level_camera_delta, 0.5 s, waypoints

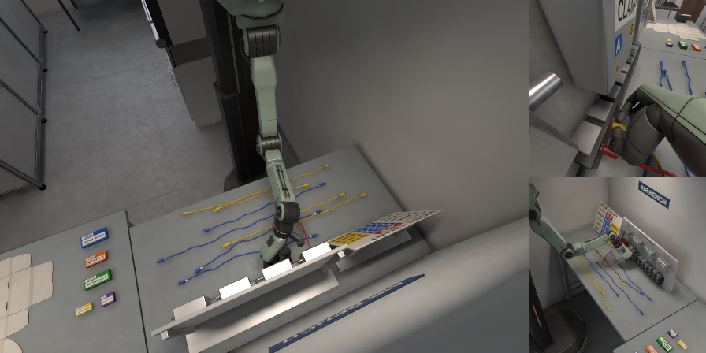R 51 1052 172, 36 86 -35, -89 21 -40, 2, tips 22 42 128, 24 73 132, 8 54 76, -14 51 68. Base. Camera 1968, -1 87 48, 100 1 0

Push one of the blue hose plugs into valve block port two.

R496491505500500500503t500497499i499502499m500499512r500497511 B500500500
